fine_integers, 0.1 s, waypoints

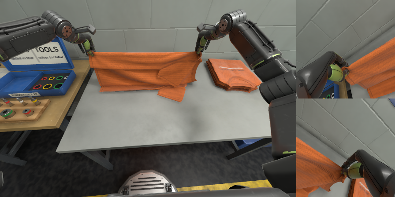R 709 -325 1046, 20 0 -98, 98 2 20, 0, tips 16 39 126, 20 53 126, 9 52 127, -13 47 121, -28 49 109. L 700 274 1046, 20 1 -98, -98 -2 -20, 0, tips 15 -43 122, 22 -55 126, 4 -54 125, -12 -47 122, -28 -49 109. Base. Head -3 48. Camera 103 -4 1323, 67 -4 -75, -5 -100 0
70886,-32532,104578,20921,21372,2125,0,1594,3851,12556,2024,5265,12620,887,5229,12713,-1266,4695,12144,-2764,4895,10950,70021,27430,104585,-21317,20970,-2074,0,1484,-4299,12245,2174,-5490,12590,431,-5355,12538,-1238,-4729,12183,-2794,-4905,10921,0,0,0,-527,8374

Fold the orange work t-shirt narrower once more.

71334,-32476,105131,20939,21229,2199,0,2092,8135,10166,1933,2946,11501,467,3746,11924,-1257,4801,12200,-2799,4964,10943,70506,27375,105052,-21324,20874,-2203,0,1978,-7395,10496,1891,-3282,11555,441,-4301,11971,-1232,-4769,12172,-2769,-5037,10920,-15,-7,-9,-577,8377
